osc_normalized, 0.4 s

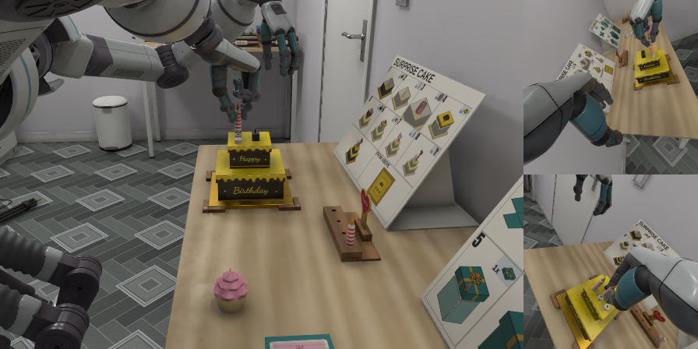R 578 -67 965, 5 3 -100, 89 46 6, 0, tips 22 45 152, 24 71 154, 9 56 79. L 716 240 1004, 0 0 -100, -37 93 0, 68, tips 22 -14 153, 30 -102 155, 6 -102 154. Base. Camera 487 -1012 1239, 14 91 -40, 99 -15 0

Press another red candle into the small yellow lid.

[-0.012, 0.001, -0.006, 0.000, 0.000, 0.000, 1.00, 0.000, 0.000, 0.000, 0.000, 0.000, 0.000, 0.000, 0.000, 0.000, 0.000, 0.000, 0.000, 0.000, 0.000, 0.000, -0.15, 0.000, 0.000, 0.000, 0.000, 0.000, 0.000, 0.000, 0.000, 0.000, 0.000, 0.000, 0.000]
